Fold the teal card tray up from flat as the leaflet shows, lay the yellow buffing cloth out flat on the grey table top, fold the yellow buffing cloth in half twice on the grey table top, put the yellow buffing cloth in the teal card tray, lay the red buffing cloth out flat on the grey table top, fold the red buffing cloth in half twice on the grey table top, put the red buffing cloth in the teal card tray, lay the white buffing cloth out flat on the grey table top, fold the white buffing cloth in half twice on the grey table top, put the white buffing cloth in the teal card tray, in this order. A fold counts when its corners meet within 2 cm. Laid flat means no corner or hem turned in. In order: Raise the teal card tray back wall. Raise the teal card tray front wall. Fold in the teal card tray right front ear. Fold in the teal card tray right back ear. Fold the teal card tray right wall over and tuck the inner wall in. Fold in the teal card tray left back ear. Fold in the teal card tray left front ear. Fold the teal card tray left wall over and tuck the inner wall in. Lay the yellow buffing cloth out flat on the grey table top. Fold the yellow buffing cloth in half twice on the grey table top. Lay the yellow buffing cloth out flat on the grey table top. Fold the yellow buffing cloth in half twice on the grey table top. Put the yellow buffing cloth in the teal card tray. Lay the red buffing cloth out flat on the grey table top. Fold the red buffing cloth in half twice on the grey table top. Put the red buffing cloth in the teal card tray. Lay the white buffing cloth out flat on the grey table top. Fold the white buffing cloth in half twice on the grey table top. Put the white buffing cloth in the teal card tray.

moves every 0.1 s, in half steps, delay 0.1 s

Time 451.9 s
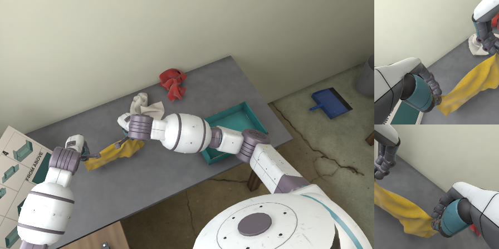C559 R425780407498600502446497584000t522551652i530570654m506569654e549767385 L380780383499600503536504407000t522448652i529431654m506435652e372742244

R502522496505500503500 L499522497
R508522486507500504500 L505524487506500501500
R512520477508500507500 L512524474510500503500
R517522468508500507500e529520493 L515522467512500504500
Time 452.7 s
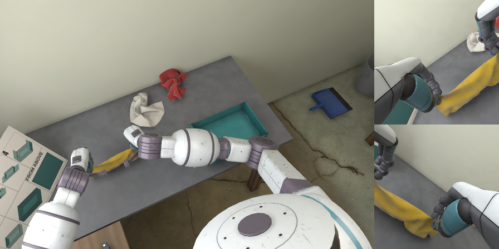C559 R429789398491599512446485583000t522551652i530569654m506569654e557774382 L384789375495599514536515408000t522448652i529431654m506435652e373744231

R517528464509500505500 L516526466510500503500
R516526466508500507500 L516528466510500503500
R516526466508500507500e526518487 L516528466510500503500
R516526466509500505500 L519526465510500503500
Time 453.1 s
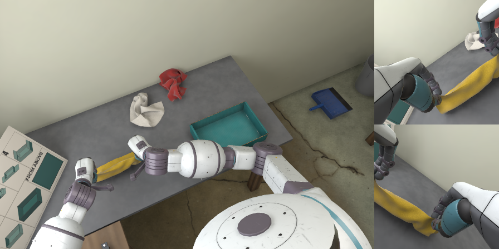C559 R433794391487597519447477582000t522551652i530569654m506569654e563780378 L387794368492597521536523409000t522448652i529431654m506435652e374745221

R517528464509500505500 L517526464510500503500
R517528464509500505500 L519526465510500503500
R518528467509500505500 L518526467510500503500
R516524470509500505500 L515528467509500505500
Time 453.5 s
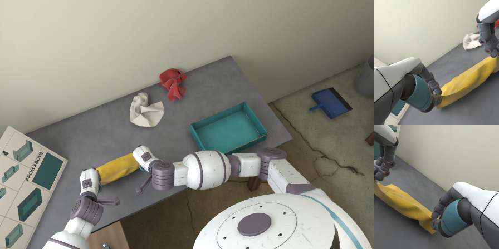C559 R436800384483595525448470580000t522551651i530570654m506569654e568784374 L391799361489595528535530411000t522448652i529431654m506435652e376746211

R516524470507500504500e521514486 L516528470507500504500e508500468
R514520474505500503500 L513522475507500504500
R514518478504500505500 L510518478505500503500t503479492
R511518479504500505500 L511518479506500501500
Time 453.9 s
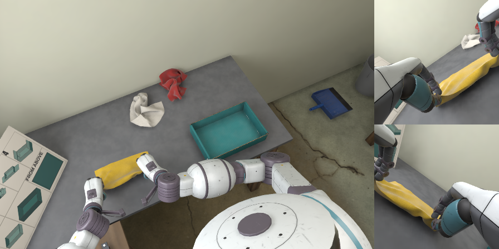C559 R440805378480593530449464578000t522551651i530570654m506569654e574789370 L394805355486593534534537413000t522448652i529431654m506435652e378746203

R511516481505500503500 L511516481506500501500i500517493
R509516480505500503500 L509516480505500503500m500505498
R509516480505500503500e511508492 L509516480505500503500
R509514484505500503500 L510514482
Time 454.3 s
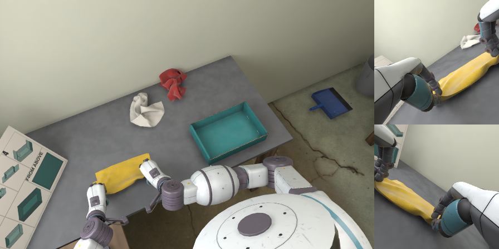C559 R441807374478592533450460577000t522551651i530570654m506569654e576791368 L395807351485592537533540415000t521447652i531432654m506435652e379747199

R507510490 L508510489504500502500m501505498
R503506495
L501504498
hold
